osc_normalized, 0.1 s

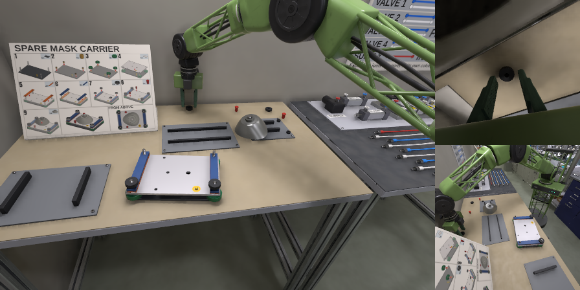R 1128 -171 20, 0 0 -100, -78 -63 0, 41. Base. Camera 500 435 446, 49 -65 -58, -77 -64 6

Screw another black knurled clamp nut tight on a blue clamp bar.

[-0.001, -0.001, -0.026, 0.000, 0.000, 0.000, 0.22, 0.000, 0.000, 0.000]
